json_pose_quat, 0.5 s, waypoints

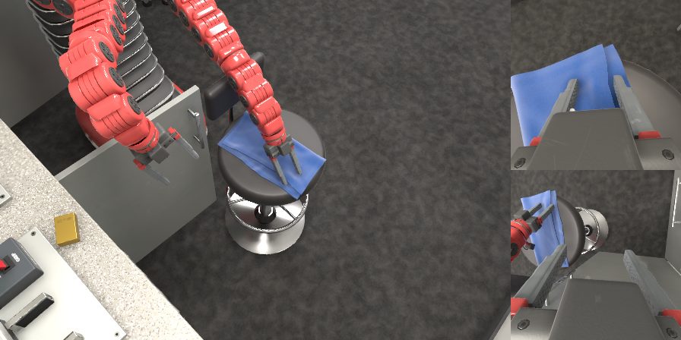R 715 -249 880, 23 28 -93, -12 -94 -31, 80. L 837 50 596, 57 -5 -82, -14 -99 -4, 49. Camera 1154 -474 1716, -32 36 -88, 72 69 2
{"right": {"position": [0.715, -0.249, 0.880], "rotation": [0.152, -0.980, 0.076, -0.107], "gripper": 0.080}, "left": {"position": [0.837, 0.050, 0.596], "rotation": [0.004, 0.951, -0.073, 0.302], "gripper": 0.049}}

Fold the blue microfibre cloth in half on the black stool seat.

{"right": {"rotation": [0.151, -0.980, 0.076, -0.107]}, "left": {"position": [0.837, 0.053, 0.594], "rotation": [0.005, 0.949, -0.073, 0.305], "gripper": 0.043}}
